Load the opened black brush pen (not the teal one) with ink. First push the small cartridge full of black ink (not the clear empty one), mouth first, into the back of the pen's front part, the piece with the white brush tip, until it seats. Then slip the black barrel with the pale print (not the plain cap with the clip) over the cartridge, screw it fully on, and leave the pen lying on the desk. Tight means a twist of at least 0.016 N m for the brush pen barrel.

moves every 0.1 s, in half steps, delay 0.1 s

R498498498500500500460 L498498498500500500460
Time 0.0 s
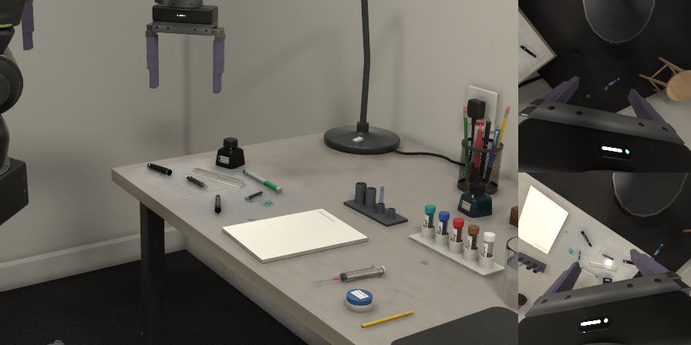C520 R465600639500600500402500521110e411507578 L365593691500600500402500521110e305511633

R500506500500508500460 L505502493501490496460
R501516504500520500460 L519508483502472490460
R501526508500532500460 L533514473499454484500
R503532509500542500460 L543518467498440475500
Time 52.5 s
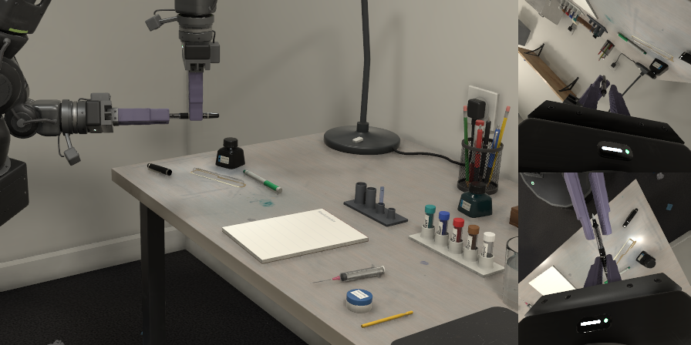C520 R469617651500600500486500599012e426513588 L456616650599500514487541590027e350541636

hold
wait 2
R502498498 L465498494
R506498499 L431498490
R510496500 L419498489
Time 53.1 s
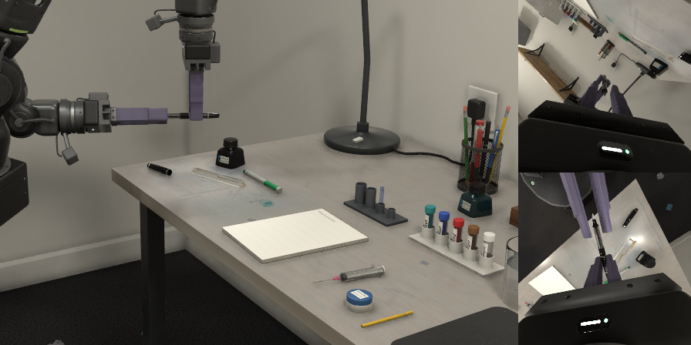C520 R469617651500600500486500599012e426513588 L453616649599500514487541590028e349539636

R514498501 L426498491
R518500501 L454498494
R520502500
R521518496 L498498498
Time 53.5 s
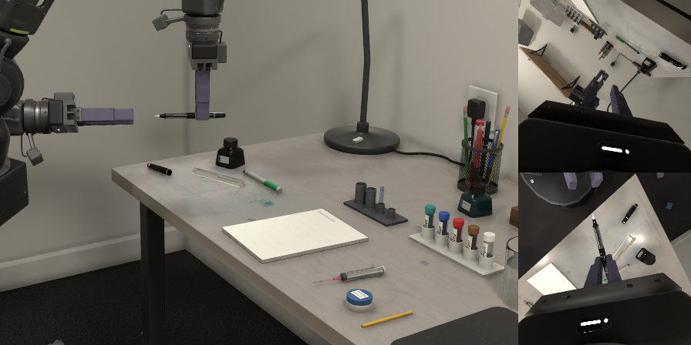C520 R473617652500600500486500599012e428515589 L439616647599500514487541590028e344535637

R520534491500504500500
R510546488500524500500
R499552484502544498500
R495550483502556498500
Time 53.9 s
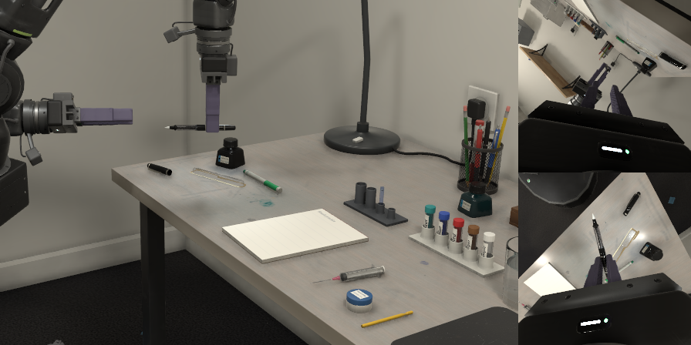C520 R477624650499600499494501600012e432517591 L439616647599500514487541590028e345535637

R495542485500564500500
R494538487500566500500
R494538489500566498500e516510503
R496540491500566498500e517512505
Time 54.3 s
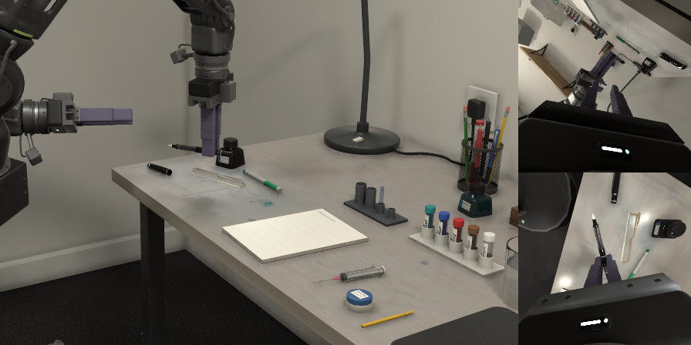C520 R476635647500600500540500591012e434519592 L439616647599500514487541590028e345535637

R497544491500562500500
R497546495502550500500
R496546497502534500500
R496536497500516500500
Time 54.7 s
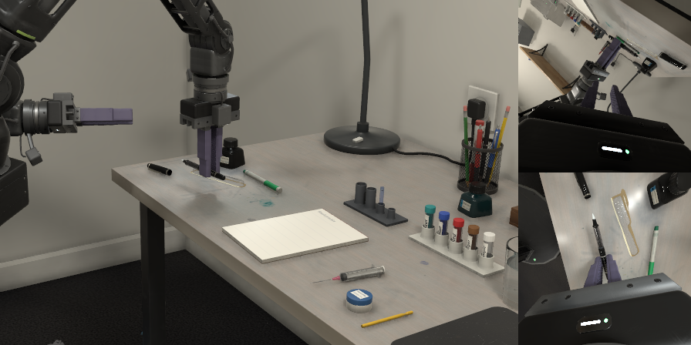C520 R476645646499600500577500564012e438522594 L439616647599500514487541590028e345535637

R498526498
R498516498
R498510500500500498517
hold
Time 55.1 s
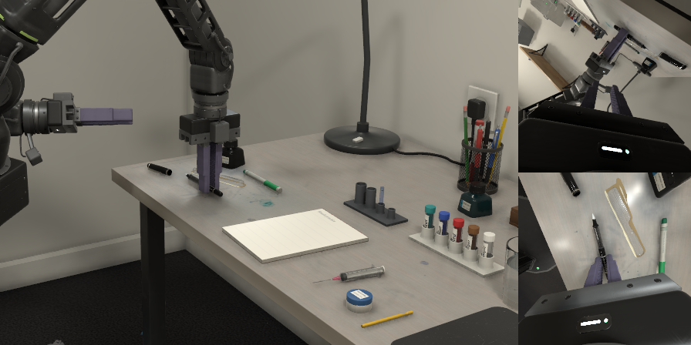C520 R476652645499600500581501558012e440525597 L439616647599500514487541590028e345535637

hold
hold
hold
hold
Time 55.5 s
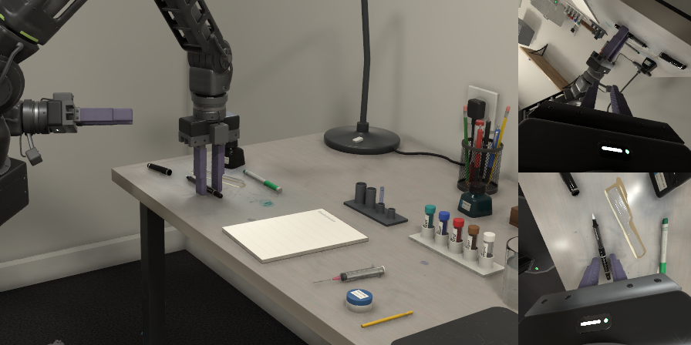C520 R476653646500600500581500558029e440525597 L439616647599500514487541590028e345535637

hold
hold
R498472498
R498442498
R498418500
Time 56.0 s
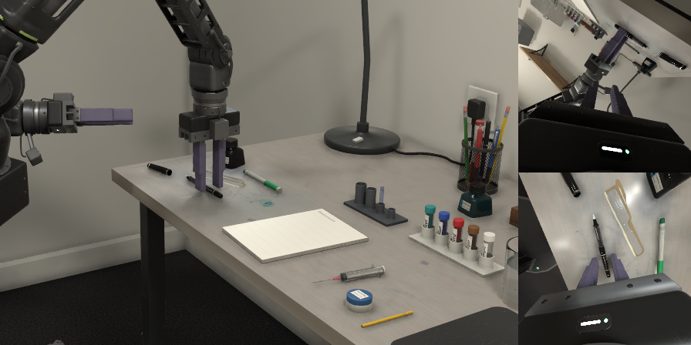C520 R476649645500600500582500558029e439524596 L439616647599500514487541590028e345535637

R498408500
R498416498
R498434498
R498464500
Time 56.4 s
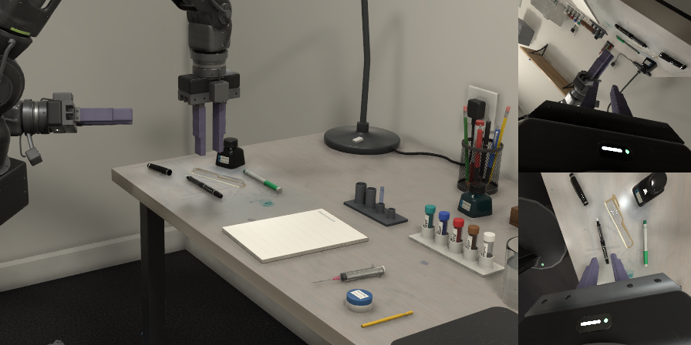C520 R476631645500600500581499558029e431517591 L439615647599500514487541590028e345535637

R498488500
hold
hold
hold
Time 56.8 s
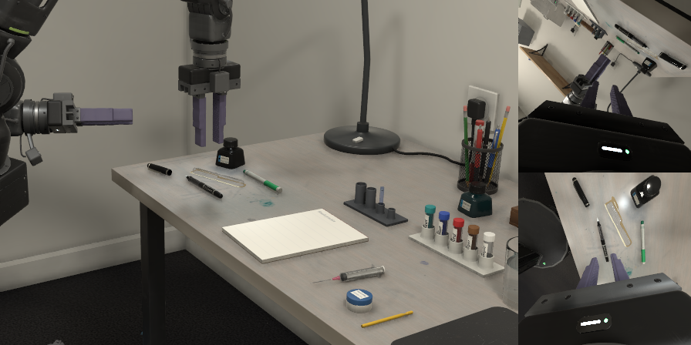C520 R476628645500600500581500558029e430516590 L439616647599500514487541590028e345535637

hold
hold
hold
hold
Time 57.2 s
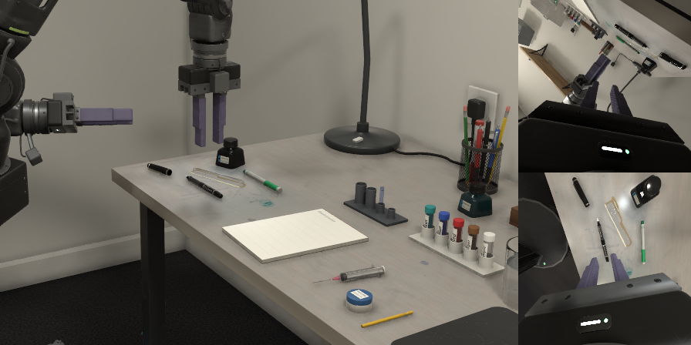C520 R476628645500600500581500558029e430516590 L439616647599500514487541590028e345535637

hold
hold
hold
hold
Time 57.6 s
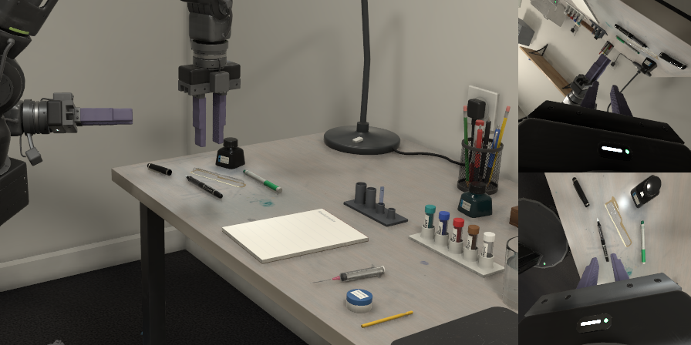C520 R476628645500600500581500558029e430516590 L439616647599500514487541590028e345535637

done
